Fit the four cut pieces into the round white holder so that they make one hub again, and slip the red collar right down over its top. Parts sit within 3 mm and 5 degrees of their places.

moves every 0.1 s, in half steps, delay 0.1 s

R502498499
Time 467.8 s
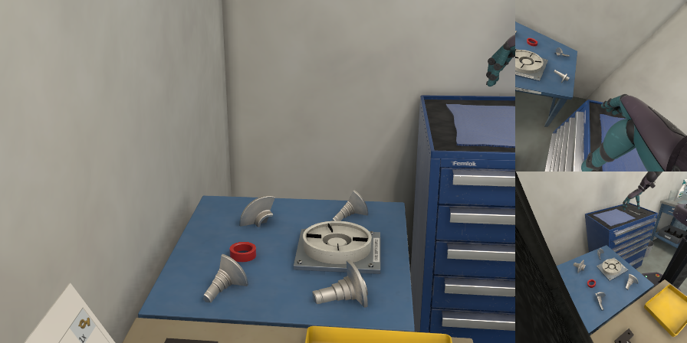C522 R630603611500600500420500560096t515488623i521606624m504606625r487607622l472604602e659482543

B502499504
B508498513
B516495526
R498502501 B524493538
B531491550
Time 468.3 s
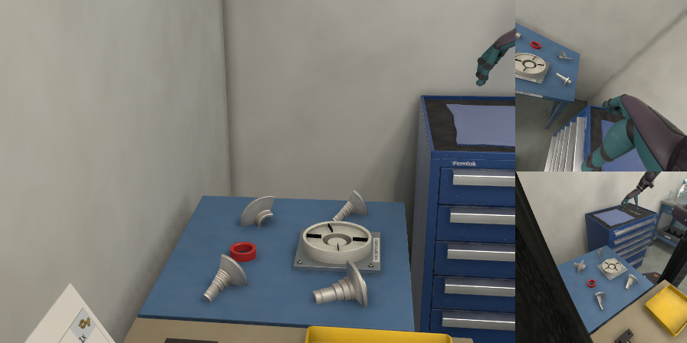C522 R623602611500600500417500556096t515488623i521606624m504606625r487607622l472604602e656482545

B537490560
B542489568
B545489574
B548489578
B548489579
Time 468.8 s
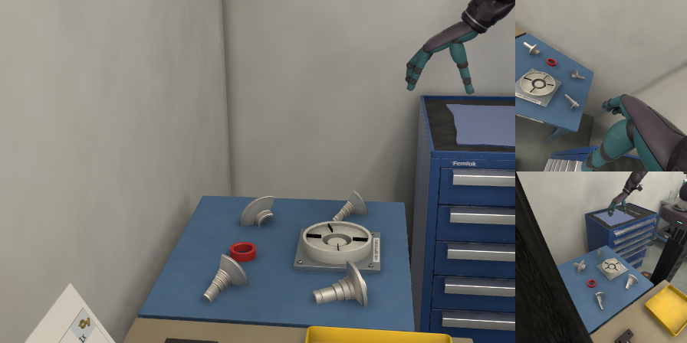C522 R585603610500600500406500535096t515488623i521606624m504606625r487607622l472604602e634482553

B548488577
B545489573
B541489568
B536491560
B531492550
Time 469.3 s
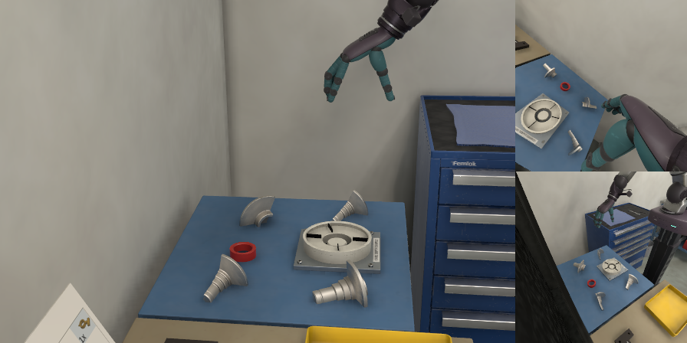C522 R544603598500600500400500509096t515488623i521606624m504606625r487607622l472604602e607482556

B524493538
B516495526
B507498513
hold
hold
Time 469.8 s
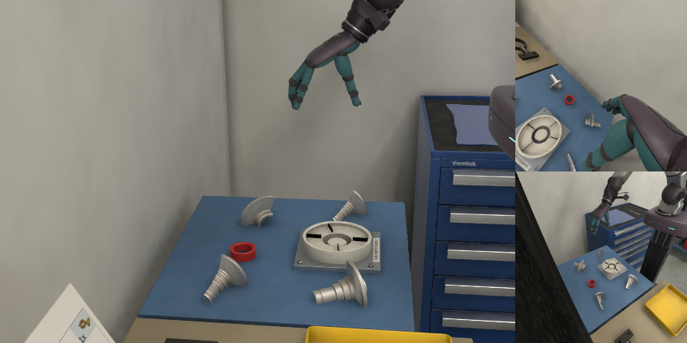C522 R529603590500600500400500498096t515488623i521606624m504606625r487607622l472604602e594481554

hold
hold
hold
hold
hold
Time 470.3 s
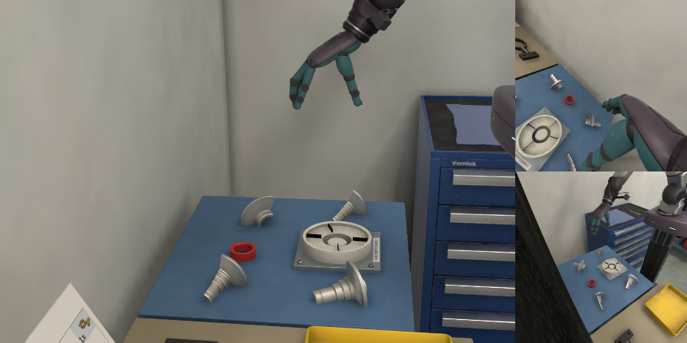C522 R530603590500600500400500498096t515488623i521606624m504606625r487607622l472604602e594482554

hold
Rr500497501
Ri501500500m501500500r500476499l501488505
Ri502500500m502500500r501442481l504457504
Ri502500500r502442455l507438480
Rr502465452l505452456
Rr501491470l502481458
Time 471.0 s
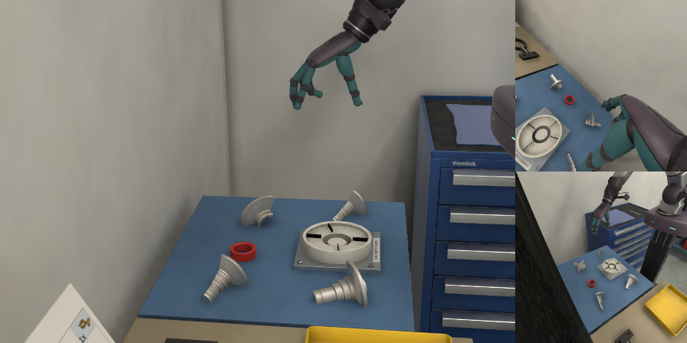C522 R530603590500600500400500498096t515488623i523605624m506606625r489549600l476558604e594482554

Rr501499490l500499480
Rl501501495
R500502500500498500500t500508501i500489501m500492500r500501495l501501496
R495508503502490500500t500512501i500485501m500488500
R489518506504478501500t500514501i501487500m500488500
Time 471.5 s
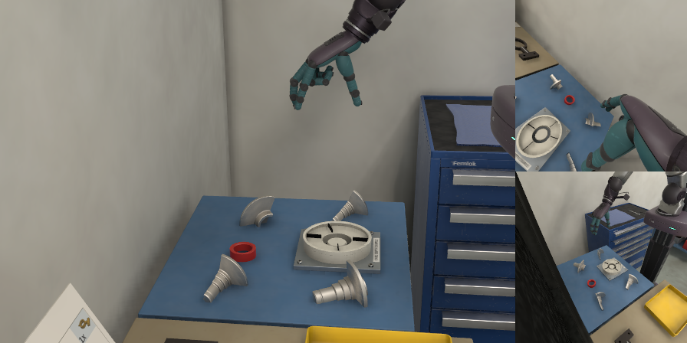C522 R530603590500600500400500498096t515490624i523602625m506604625r490540569l479539562e594482554

R480532513506460501500t500512500i501489500m500488500
R469544518506444503500t500513500i500488500m500488500
R465554521508432503500t500513500i500488500m500488500
R462558523507428505500t500512500i500488500m500488500
R462560523509426505500t500510500i500490500m501488500
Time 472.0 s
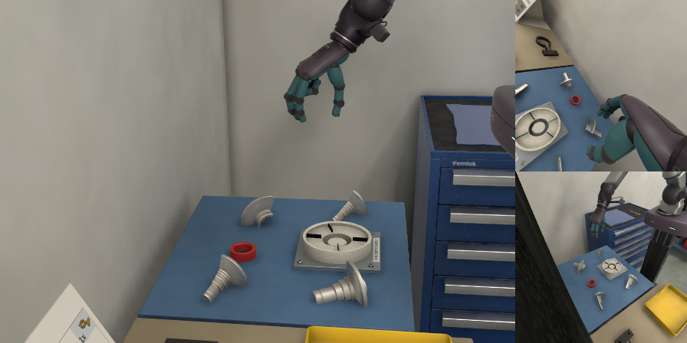C522 R525610593499600504405500468055t515512624i524579625m506583625r490540566l479539559e583488562

R462560523509426507500t500509500i500495500m501493500
R462560523507426507500t500502500i500497500m500495500
R462560523507426507500t500503500m500497500
R462560525505426509500t500503499i500497499m500497499e448582555
R462560523505426509500t500501500i500499500m500499500e452586554
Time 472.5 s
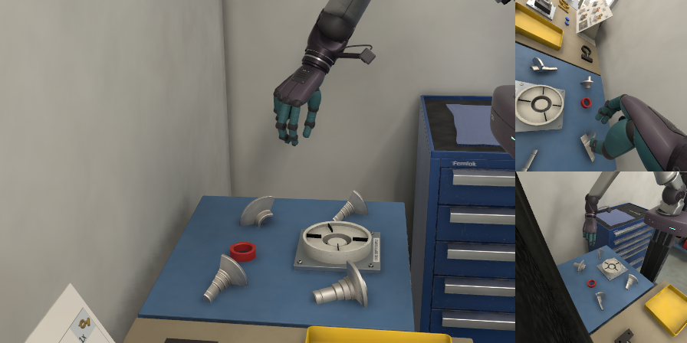C522 R515623598491599507437500422033t515522625i524570625m506571625r490540566l479539559e568503575

R464560525503426510500t500504500i500498500m500498500
R464560525503428510500t500499500i500501500m500500501
R462560525503428510500t500499500i500501500
R462560525501428510500t500499500
R462558523501430510500
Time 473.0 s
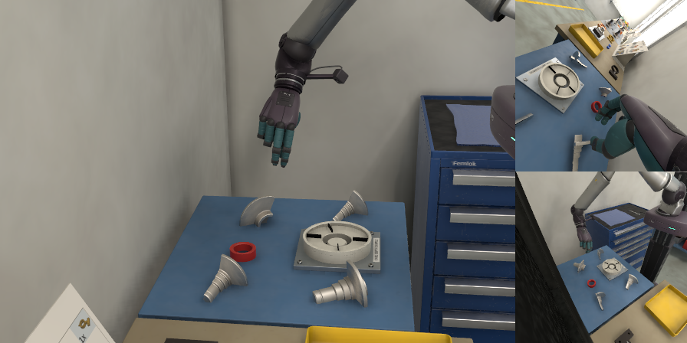C522 R506637604481598502488500401030t515524624i524569625m507569626r490540566l479539559e558523586

R467552521499436510500m500500499
R473540516499450508500
R482526510499466506500
R493512505500482502500
hold
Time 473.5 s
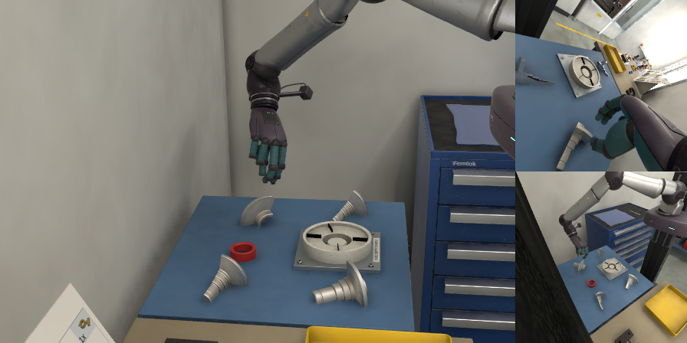C522 R499647608476597491532499405030t515524624i524569625m506569625r490540566l479539559e551545590

R502500500502498500500
hold
hold
hold
hold
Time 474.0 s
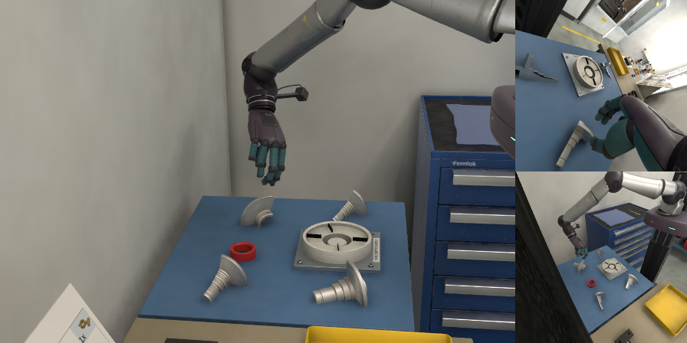C522 R499648608476597491535500406030t515524624i524569625m506569625r490540566l479539559e551546589

hold
hold
R503498496
R505496497
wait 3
R500506498t500502500i500498500m500498500
R497514495t500504500i500499500m500499500
R493526491t501511498i499495499m500496499r500500498l500500498
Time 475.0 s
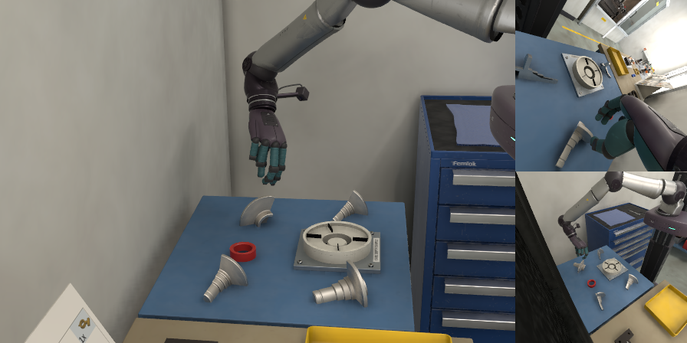C522 R499648608476597491535500406029t515525624i524569625m506569625r490540566l479539559e551546589

R492534489t500504500i500498500m500498500r500500499l500499500
R492538489t500497501i500500501m500500501r500500501l500500501
R491540491i500502501r500500501
R493536493t500496500i500501500
R495532495t500506500i500494500m500495500
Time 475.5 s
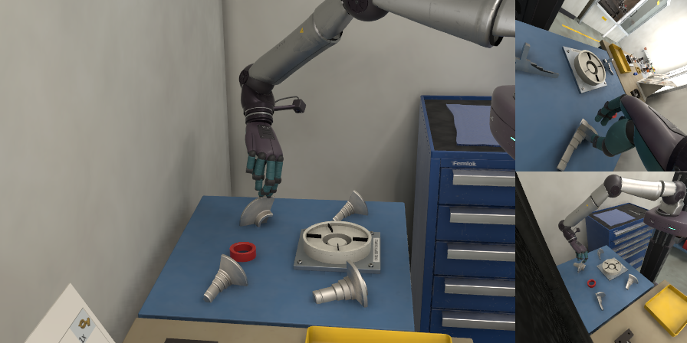C522 R497655606476597491535500406025t515528625i524567626m507567625r490540566l478539559e549552589

R497524495t500506500e503526508
R499516496t500505500i500494500m500494500e503516505
R500508498t500505500i500493500m500494500
Rt500505500i500494500m500494500
Rt500505500i500493500m500494500
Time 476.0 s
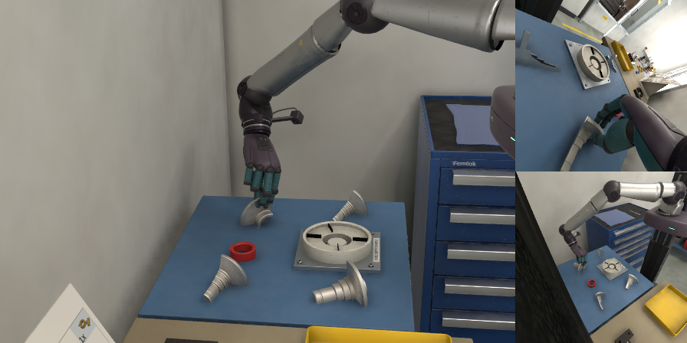C522 R496661606476597491535500406011t515533625i524559626m507560626r490540566l478539560e549558590

Rt500505500i500493500m500494500
Rt500501499i500497499m500499499
Rt501514495i498492496m499494496r500500499l500500499
Rt503526488i496487493m499489493r500500497l501500497
Rt504534483i495482492m499485492
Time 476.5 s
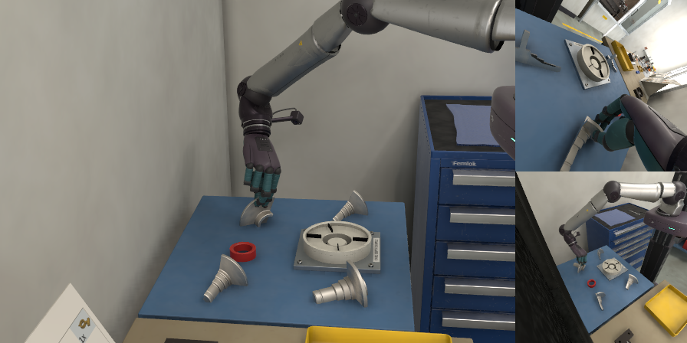C522 R496661606476597491535500406003t515537625i524554626m506555625r490540566l478539559e549558590

Rr500500497l501501497
R502496498t504532484r500500497
Rl500500498
Rr500500497l500500498
hold
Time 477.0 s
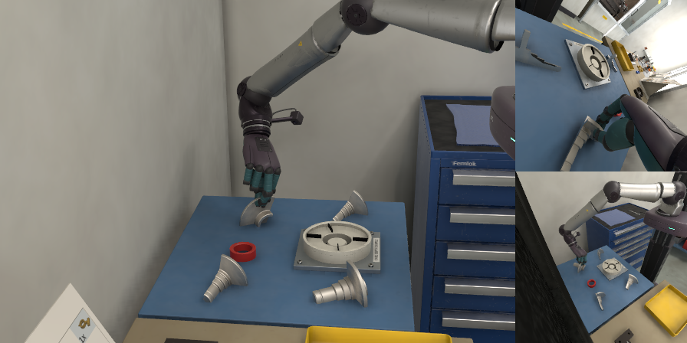C522 R496661606476597491535500406001t515538624i521554626m509554625r490540560l479540554e549558590

R502496498r500501497l500501498
hold
R502494498
Rm496485492r500501498l500501498
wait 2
R502490498m498486493r499502499
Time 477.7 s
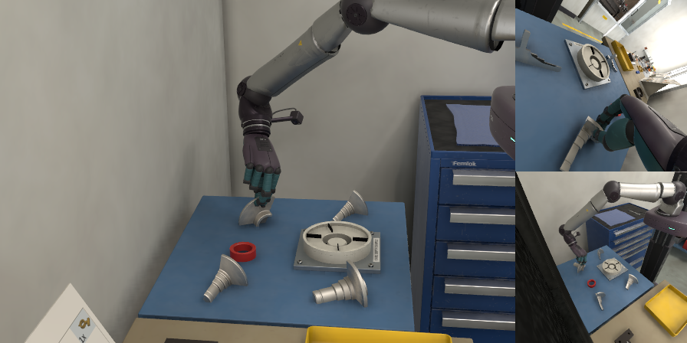C522 R495661606476597491535500406001t515538624i521554626m507554625r490542556l478542551e549558590

R502482498500500502500
R502472498502496502500m501488493
R505466497503492505500i499481491m504491495
R507466493511480510500e488454474
R509472491516468516500t502532484e485446463
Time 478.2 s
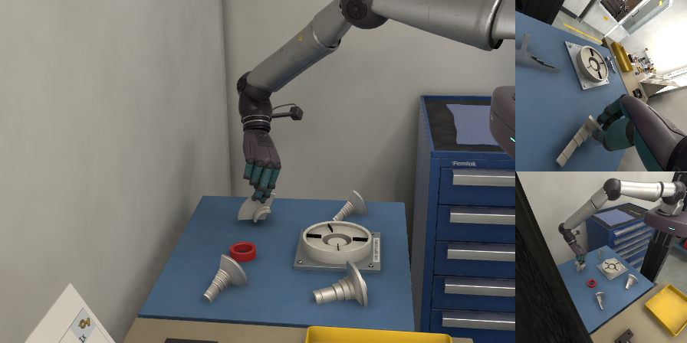C522 R496657606475596491537501407000t516538624i520555626m503552624r489543556l478542551e549554589

R512482488521456523500t500532484i501479490m500490494e485440453
R516490488524448528500e482442445
R518496488524442532500t498531484e487444448
R518498488523440536500t497532484i496484493
R518498488519440537500t497533483i495486494
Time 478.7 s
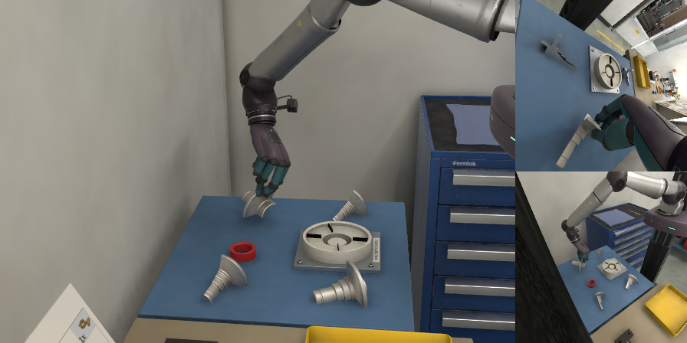C522 R497654604461592495562522425001t518537625i525553625m504553625r489543556l478542551e546542580

R518498490517442539500e505456479
R518498490512442540500e508464489
R517500492508442540500e513472506
R515500494504440541500t497533483i496484493e524478530
R515502496500440540500e530486547
